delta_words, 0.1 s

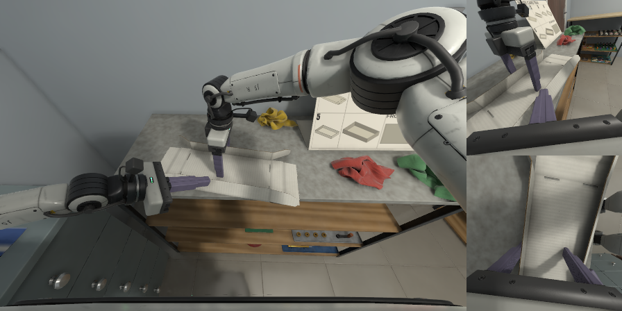R -35 444 362, 0 100 -1, -17 -1 -98, 99. L -86 414 261, 76 50 41, 48 0 -88, 0. Base. Head 0 49. Camera 1352, 0 75 66, 100 0 0

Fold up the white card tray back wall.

R left 1 down 7 near 3 tipaway 0 open 1 L left 16 up 17 near 12 tipaway 0 B500500500 E501500
